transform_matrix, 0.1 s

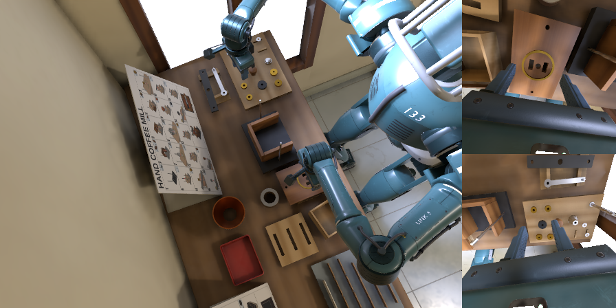R 410 -335 193, 0 0 -100, 14 -99 0, 44. L 336 34 83, 0 -1 -100, 0 -100 1, 82. Base. Camera 576 260 1241, -3 -31 -95, -93 37 -9
right matrix: 0.990 0.138 0.001 0.410 0.138 -0.990 0.000 -0.335 0.001 0.000 -1.000 0.193; gripper: 0.044
left matrix: 1.000 -0.002 0.001 0.336 -0.002 -1.000 -0.014 0.034 0.001 0.014 -1.000 0.083; gripper: 0.082
base: 0.000 0.000 0.000

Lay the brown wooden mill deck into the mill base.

left matrix: 1.000 -0.002 0.005 0.336 -0.001 -1.000 -0.013 0.035 0.005 0.013 -1.000 0.070
